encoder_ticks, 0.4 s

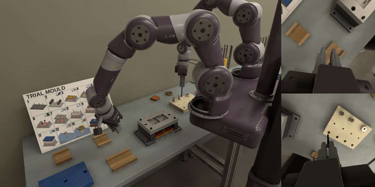R joints -2 13 39 105 -1 23 -24, 380 -177 187, 0 -1 -100, 45 -89 1, 8. L joints 37 18 62 68 33 45 -136, 393 335 149, 12 -39 -91, -96 -30 0, 14. Torso joints 857. Base. Camera -158 729 644, 63 -64 -44, -73 -68 -5
2023,2192,2493,3246,2037,2309,1779,8,2473,2252,2752,2827,2420,2565,499,14,857,0,0,2048

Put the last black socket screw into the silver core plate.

1866,2219,2475,3210,2053,2335,1921,6,2474,2252,2752,2827,2421,2565,498,14,857,0,0,2048
